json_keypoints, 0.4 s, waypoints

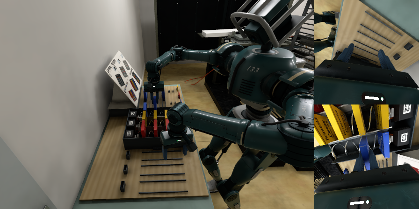R 493 -202 163, 2 6 -100, 98 -22 0, 15. L 497 186 148, 3 -6 -100, 100 4 3, 72. Base. Camera 640 605 678, -16 -82 -55, -97 22 -5
{"right": {"points": [490.9, -209.2, 282.3, 475.5, -198.0, 162.6, 510.1, -205.7, 162.6]}, "left": {"points": [493.3, 193.3, 268.1, 542.7, 188.2, 149.5, 450.5, 184.6, 147.2]}, "base": [0.0, 0.0, 0.000]}

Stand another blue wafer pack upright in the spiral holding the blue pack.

{"right": {"points": [493.2, -198.3, 246.6, 477.9, -193.9, 126.6, 508.8, -200.7, 126.6]}, "left": {"points": [493.3, 193.3, 268.1, 542.5, 188.1, 149.5, 450.8, 184.7, 147.2]}, "base": [0.0, 0.1, 0.000]}
